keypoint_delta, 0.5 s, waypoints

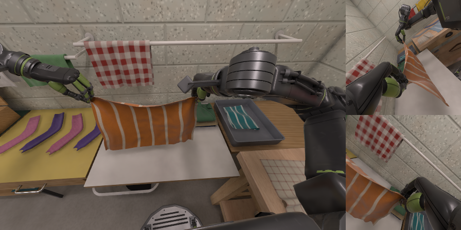R 85 255 332, -5 97 25, -18 -26 95, 0, tips 15 43 123, 21 57 125, 4 54 124, -13 50 122, -28 52 109. L -311 255 330, 26 97 5, -95 26 -17, 0, tips 15 -48 121, 22 -55 125, 4 -57 124, -12 -52 121, -28 -54 109. Base. Head -8 45. Camera 587, 0 71 71, 100 0 0

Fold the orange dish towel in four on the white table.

R500500500500500500500500500t503515494i499490496m500497499r500500500l500500500 L502498500t502491496i499508496m500503498r500500500l500499500 B500500500 E499500
